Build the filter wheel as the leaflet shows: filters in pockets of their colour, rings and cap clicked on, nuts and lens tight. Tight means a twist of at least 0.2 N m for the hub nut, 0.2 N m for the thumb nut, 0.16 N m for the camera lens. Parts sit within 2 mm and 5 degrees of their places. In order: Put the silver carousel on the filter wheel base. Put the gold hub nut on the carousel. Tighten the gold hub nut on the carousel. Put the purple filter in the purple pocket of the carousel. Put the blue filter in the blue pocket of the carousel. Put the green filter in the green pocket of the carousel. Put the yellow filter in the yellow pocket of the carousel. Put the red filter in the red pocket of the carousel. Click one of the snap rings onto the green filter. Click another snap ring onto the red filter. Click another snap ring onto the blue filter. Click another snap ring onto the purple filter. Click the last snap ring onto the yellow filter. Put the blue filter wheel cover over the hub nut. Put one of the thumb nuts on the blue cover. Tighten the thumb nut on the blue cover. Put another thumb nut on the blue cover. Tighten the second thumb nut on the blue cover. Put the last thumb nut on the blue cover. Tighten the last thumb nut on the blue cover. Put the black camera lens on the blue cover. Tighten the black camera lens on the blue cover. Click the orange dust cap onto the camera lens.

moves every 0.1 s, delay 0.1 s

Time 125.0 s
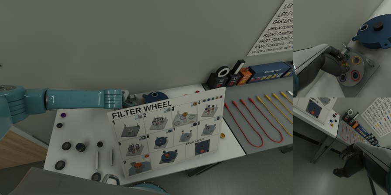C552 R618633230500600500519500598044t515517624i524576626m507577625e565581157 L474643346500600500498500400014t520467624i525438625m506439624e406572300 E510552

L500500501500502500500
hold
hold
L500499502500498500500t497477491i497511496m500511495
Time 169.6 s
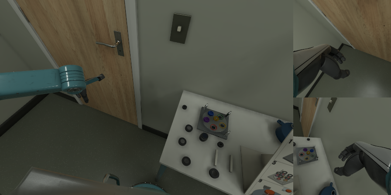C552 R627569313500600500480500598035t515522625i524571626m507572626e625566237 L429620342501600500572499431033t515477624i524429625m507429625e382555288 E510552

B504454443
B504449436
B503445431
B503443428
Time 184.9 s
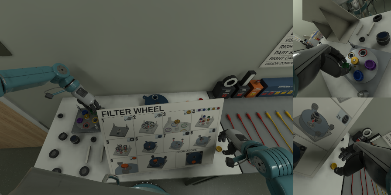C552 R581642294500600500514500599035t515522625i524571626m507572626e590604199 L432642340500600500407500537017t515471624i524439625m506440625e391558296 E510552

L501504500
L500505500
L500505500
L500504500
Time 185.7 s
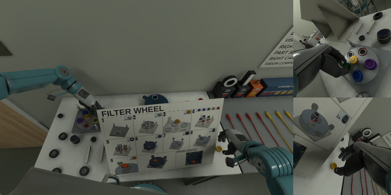C552 R581642294500600500514500599035t515522625i524571626m507572626e590604199 L433645340500600500407500536017t514471624i524439625m506440625e392560296 E510552

R500500500
hold
Lt502485496i499507498
L500500500
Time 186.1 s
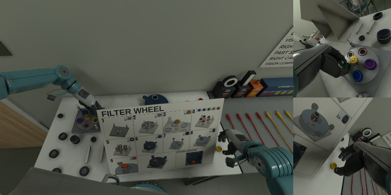C552 R581642293500600500514500599035t515522625i524571626m507572626e590604199 L433645340500600500407500536017t513471624i524439625m506440625e392559296 E510552

hold
hold
hold
Lt501489497i499505499m500505498
L500502500t500497499i500501499m500502499
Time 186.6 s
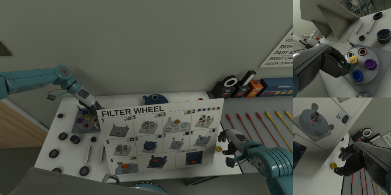C552 R581642293500600500514500599035t515522625i524571626m507572626e590604199 L433645340500600500407500537017t514471624i524439625m506440625e392559296 E510552

L500503500t500501500i500499500m500499500
L499503500t500501500i500498500m500498500
Lt500501500i500498500m500497501
Lt500502500i500497500m500496501
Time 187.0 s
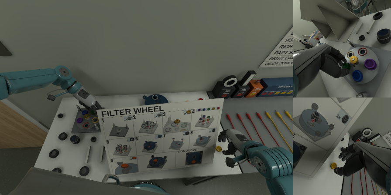C552 R581642293500600500514500599035t515522625i524571626m507572626e590604199 L433645340500600500407500536020t514474625i524438625m506440624e392560296 E510552

Lt500505500i500494500m500490501
L500502500500500501500t501506499i500493500m500486501
Lt501503500m501485502
Li500496500m501493501
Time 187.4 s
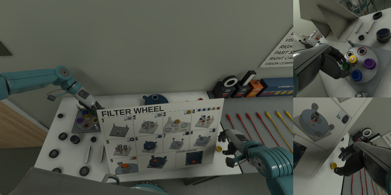C552 R581642293500600500514500599035t515522625i524571626m507572626e590604199 L432646340500600500407500536033t514479624i524431625m506430625e392560296 E510552

Lt501499500m500501500
R500503500 Lm500503500
R500507500 L500501500
R500510500
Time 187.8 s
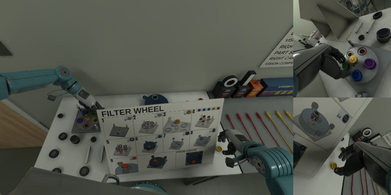C552 R581643293500600500514500599035t515522625i524571626m507572626e590604198 L433646340500600500407500536035t515478624i524429625m506428625e393560296 E510552

R500512500 L500500500
R499513500 L500497500
R499512500 L500491500
R500511500 L500483500
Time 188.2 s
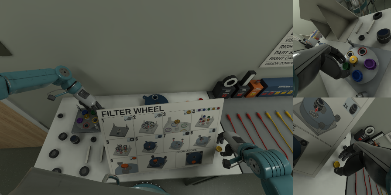C552 R581648294500600500514500599035t515522625i524571626m507572626e588604198 L433645340500600500407500536034t515478624i524429625m506428625e392560296 E510552

R500509500 L500478500
R500506500 L500481500
R500504500 L499487500
L500494501
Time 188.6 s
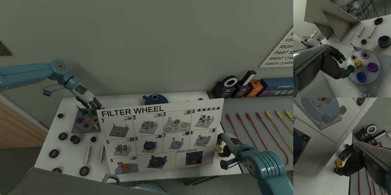C552 R581651294500600500514500599035t515522625i523571626m507572626e587605198 L433637340499600500407499536034t515478624i524428625m506428625e389556295 E510552

hold
Rt500501500
Rt500501499i501501499
Rt500505500i500496500m500496500
Rt500506500i500494500m500494500 L500500500
Ri500496500
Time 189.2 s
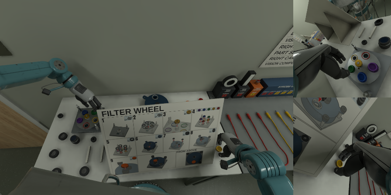C552 R581651294500600500514500599034t515522624i524571625m507571625e587605198 L433636340500600500407500536034t515478624i524428625m506428625e389555295 E510552

Rt500506500i500494500m500494500
Rt500507500i500494500m500494500
Rt500508499m500494500 L500500500
Rt500509499i500494500m500494500
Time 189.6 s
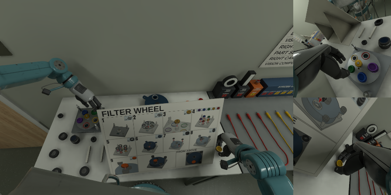C552 R580651294500600500514500599024t515525625i524564626m507564626e587605198 L433636340500600500407500536034t515478624i524428625m506428625e389555295 E510552

Rt500505499i500494500m500494500
Rt501508498i500498499m500498499
Rt501514496i499497498m500496497
Rt502520494i499495497m499495496
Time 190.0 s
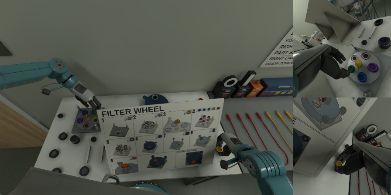C552 R580651294500600500514500599019t515525625i524559626m507559626e587605198 L433636340500600500407500536034t515478624i524428625m506428625e389555294 E510552

Rt502520495m499493497
R501500500t502518495i499493498 L502500500
R501493500i498493498m500492497 L509499498
R501484502501501500500t501516496 L519497495
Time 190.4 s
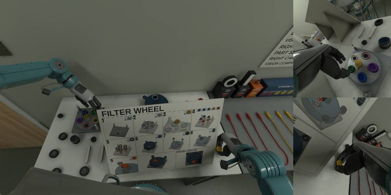C552 R581651293500600500514500599017t515529625i525560625m506561626e587605198 L433636340500600500407500536034t515478624i524428625m506428625e389555294 E510552

R505473506500503500500m500491496 L529496491e502496503
R510464513500504500500 L535496489e503494504
R517460524500507500500 L533496490
R524459531500510500500 L528496492500500499500
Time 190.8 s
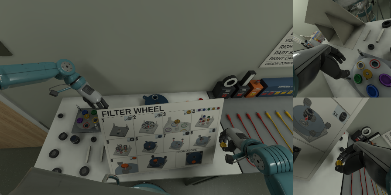C552 R583641296500600500517500599017t515529625i524560625m506561626e590605202 L444635336499600500407499536034t515478624i524428625m506428625e390554296 E510552

R526458534500511500500 L519497495
R527457534500511500500 L511499497
R526457534500511500500 L505500498
R525459533500511500500
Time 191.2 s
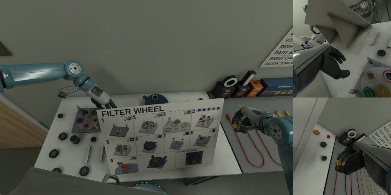C552 R594623310500600500532500595017t515529625i524560625m506561626e594604221 L453633334500600500407500536034t515478624i524428625m506428625e391554297 E510552

R522464529500509500500 L500500500
R518471524500507500500
R513480516500505499500
R507488509500503499500
